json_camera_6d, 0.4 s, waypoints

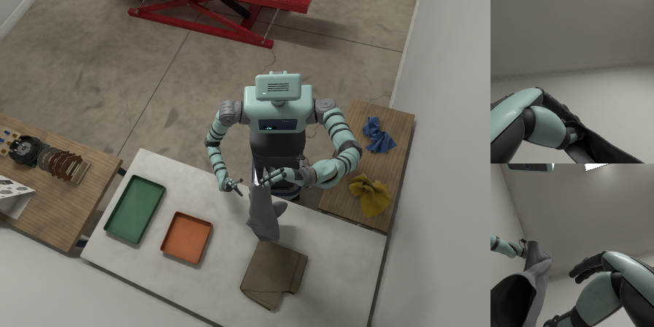R -35 127 1324, 55 45 -70, -37 -61 -69, 64, tips 13 1 105, 17 77 106, 3 78 105. L 54 56 810, -92 35 19, 30 28 91, 0, tips 13 -37 104, 18 -42 105, 3 -36 104. Base. Camera 1580, -10 -36 -93
{"right": {"position": [-0.035, 0.127, 1.324], "rotation": [0.743, -0.647, 0.172, -0.375, -0.614, -0.695], "gripper": 0.064, "thumb": [0.013, 0.001, 0.105], "index": [0.017, 0.077, 0.106], "middle": [0.003, 0.078, 0.105]}, "left": {"position": [0.054, 0.056, 0.810], "rotation": [-0.267, -0.892, 0.364, 0.301, 0.282, 0.911], "gripper": 0.000, "thumb": [0.013, -0.037, 0.104], "index": [0.018, -0.042, 0.105], "middle": [0.003, -0.036, 0.104]}, "base": [0.000, 0.000, 0.000]}

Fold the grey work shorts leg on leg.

{"right": {"position": [-0.036, 0.128, 1.322], "rotation": [0.756, -0.634, 0.162, -0.381, -0.628, -0.679], "gripper": 0.064, "thumb": [0.013, 0.001, 0.105], "index": [0.017, 0.077, 0.106], "middle": [0.003, 0.078, 0.105]}, "left": {"position": [0.049, 0.063, 0.807], "rotation": [-0.336, -0.868, 0.366, 0.304, 0.268, 0.914], "gripper": 0.000, "thumb": [0.018, -0.068, 0.084], "index": [0.015, -0.020, 0.092], "middle": [0.005, -0.027, 0.098]}, "base": [0.000, 0.000, 0.000]}
